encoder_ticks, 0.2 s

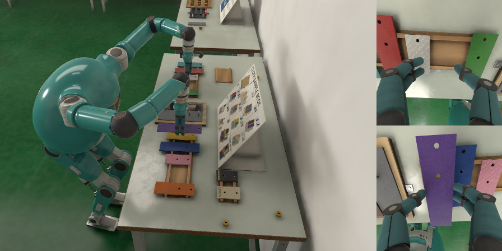R joints 131 61 -78 99 108 -95 151, 510 -114 928, 0 0 -100, 12 -99 0, 51, tips 0 -35 145, 12 34 147, -12 34 147. L joints 112 101 -65 113 -72 97 -41, 448 354 917, -1 0 -100, 12 -99 0, 60, tips 0 39 146, 12 -38 147, -12 -38 147. Torso joints 330. Base. Camera 733 -1143 1813, -14 76 -64, 98 19 1
3538,2743,1162,3173,3272,970,3761,51,0,-35,145,12,34,147,-12,34,147,3324,3192,1304,3336,1226,3149,1578,60,0,39,146,12,-38,147,-12,-38,147,330,0,0,2048

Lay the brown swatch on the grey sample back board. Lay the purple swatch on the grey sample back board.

3560,2676,1159,3154,3278,979,3811,36,0,-23,143,12,25,145,-12,24,146,3310,3253,1286,3311,1223,3137,1488,59,0,39,146,12,-38,146,-12,-38,147,328,0,0,2048
